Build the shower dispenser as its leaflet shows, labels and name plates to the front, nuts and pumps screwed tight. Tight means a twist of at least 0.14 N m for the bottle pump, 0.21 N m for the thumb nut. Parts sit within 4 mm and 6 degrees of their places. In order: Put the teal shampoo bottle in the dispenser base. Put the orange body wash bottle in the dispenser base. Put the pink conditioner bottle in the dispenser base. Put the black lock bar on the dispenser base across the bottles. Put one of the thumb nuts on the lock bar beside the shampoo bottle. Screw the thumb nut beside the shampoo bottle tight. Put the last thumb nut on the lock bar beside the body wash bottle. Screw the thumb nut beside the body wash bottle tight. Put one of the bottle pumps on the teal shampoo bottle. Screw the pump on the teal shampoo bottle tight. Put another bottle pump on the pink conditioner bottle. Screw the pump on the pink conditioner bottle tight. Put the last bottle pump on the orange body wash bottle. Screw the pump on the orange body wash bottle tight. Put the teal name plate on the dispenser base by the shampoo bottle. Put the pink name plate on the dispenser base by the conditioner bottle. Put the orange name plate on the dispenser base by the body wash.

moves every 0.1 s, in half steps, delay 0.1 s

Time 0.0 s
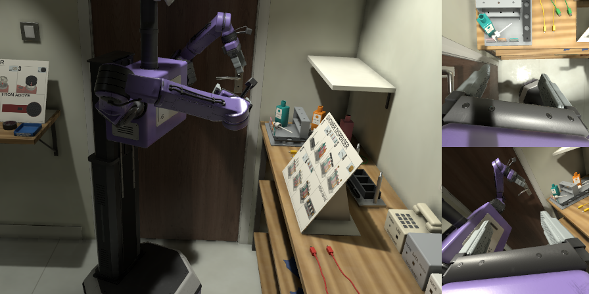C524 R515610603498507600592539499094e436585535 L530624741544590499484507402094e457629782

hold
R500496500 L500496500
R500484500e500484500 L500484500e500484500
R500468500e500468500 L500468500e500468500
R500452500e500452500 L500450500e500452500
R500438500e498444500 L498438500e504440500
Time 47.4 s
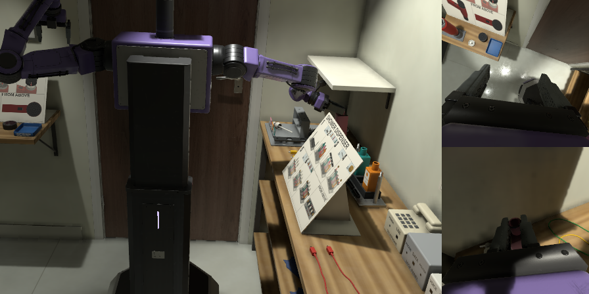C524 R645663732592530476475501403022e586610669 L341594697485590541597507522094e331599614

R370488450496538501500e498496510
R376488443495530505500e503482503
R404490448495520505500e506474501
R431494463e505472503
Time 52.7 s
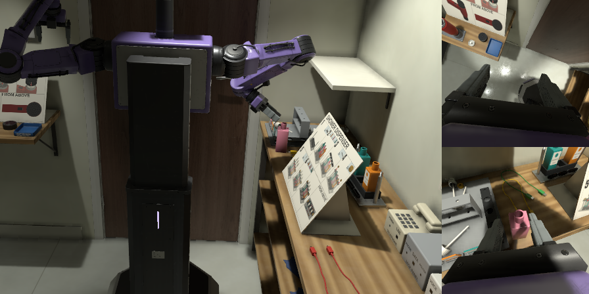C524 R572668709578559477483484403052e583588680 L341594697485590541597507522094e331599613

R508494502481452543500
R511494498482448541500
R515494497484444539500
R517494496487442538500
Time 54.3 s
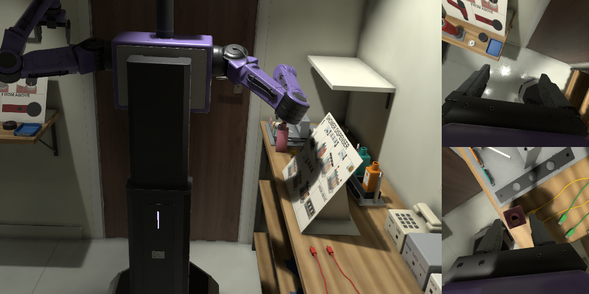C524 R577666704514595528595495468052e566619605 L341594697485590541597507522094e331599613

R497502495
hold
hold
hold
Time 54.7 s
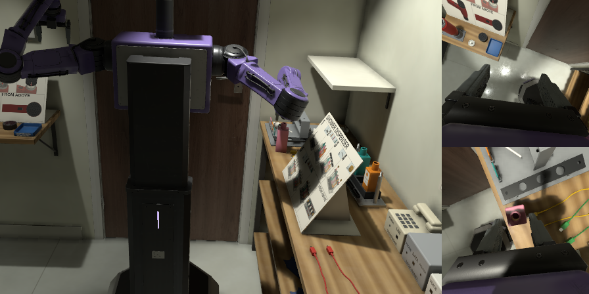C524 R577667703506594534599500483052e564615601 L341594697485590541597507522094e331599613

hold
R501516502500496500500e509486504
R502532507500494500500e518478511
R502540509e522472511
R502538511e521478513
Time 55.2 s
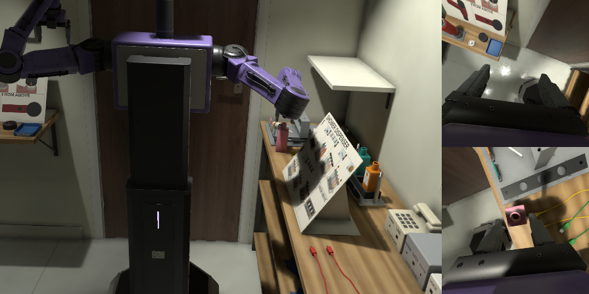C524 R577669703505594534599500485052e565613601 L341594697485590541597507522094e331599613

R502530509e518482512
R502522507e516484512
R501518506e516482512
R501516506e516482512
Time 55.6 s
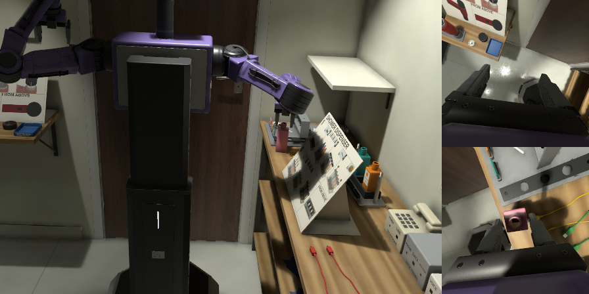C524 R577674705505594534599500486052e568610604 L341594697485590541597507522094e331599613

hold
R501506502
R500502500
hold
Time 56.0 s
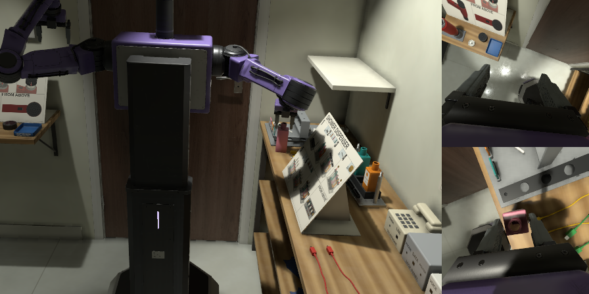C524 R578676706505594534599500486052e570607605 L341594697485590541597507522094e331599613

hold
R500500500500500500460
R500500500500500500460
R500500500500500500466
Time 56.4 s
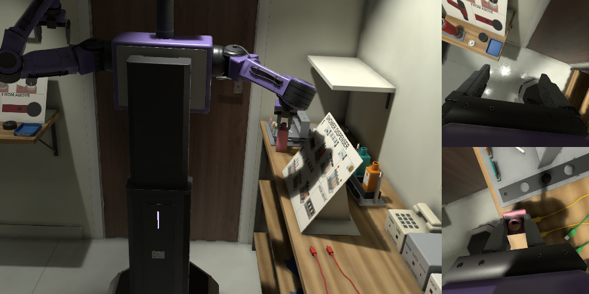C524 R577676706505594534599500486034e570607605 L341594697485590541597507522094e331599613

hold
R500496500
R500490500e505486505
R500482500e506476501
R500474500e506472501
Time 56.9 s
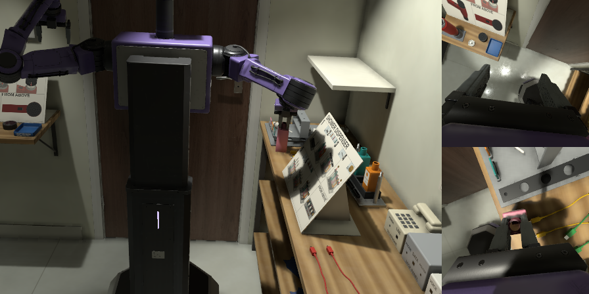C524 R578676706505594534599500486023e570607605 L341594697485590541597507522094e331599613

R500474500e505474503
Re503484503
R500492500
hold
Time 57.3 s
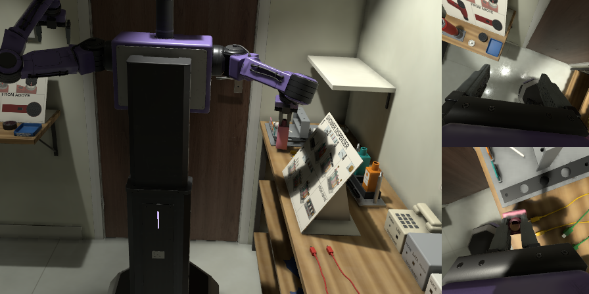C524 R577672706505594534599500486023e571603605 L341594697485590541597507522094e331599613

hold
R508484485495510505500
R515468471487522509500
R526444451480540514500
R532424436476556515500
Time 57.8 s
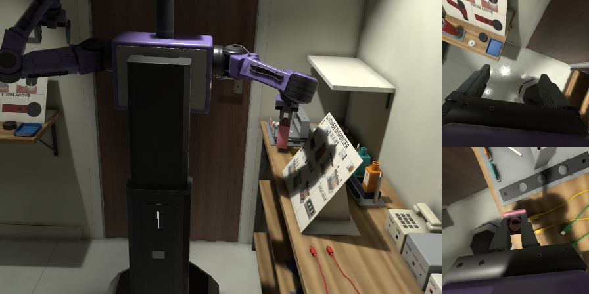C524 R579670704504595532598502481023e571601604 L341594697485590541597507522094e331599613

R537406425475568510500
R536394418474578506500
R535388416478586499500
R530382417481592493500e466448477
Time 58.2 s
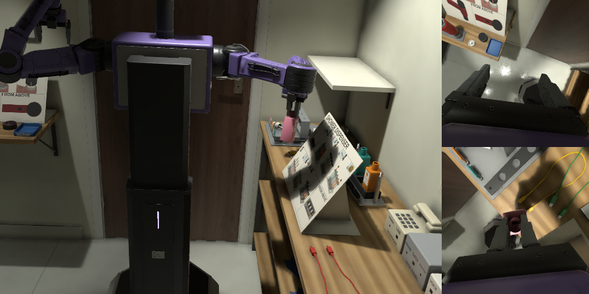C524 R584656693506598517586503448023e568592601 L341594697485590541597507522094e331599613

R529380421482596488500e475498475
R531378423485598486500e488518489
R538380427485600486500e497492497
R547382431486602488500e500454508
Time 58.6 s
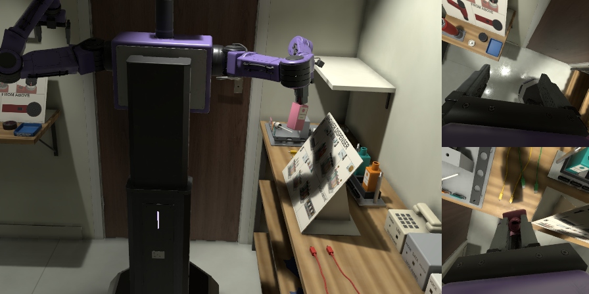C524 R589637680516599501548493412023e563587597 L341594697485590541597507522094e331599613

R557386436486604490500e500418518
R564390439486604490500e498402526
R574400442486604490500e498400534
R584414440486602490500e498402543
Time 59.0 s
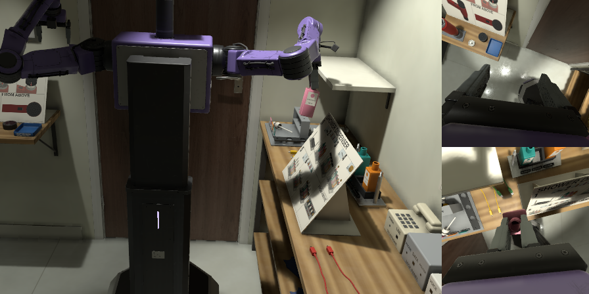C524 R598618669517597484492485402023e563578599 L341594697485590541597507522094e331599613

R596434437484600488500e501412548
R605454431483598486500
R610480426484594482500
R613506422485588478500
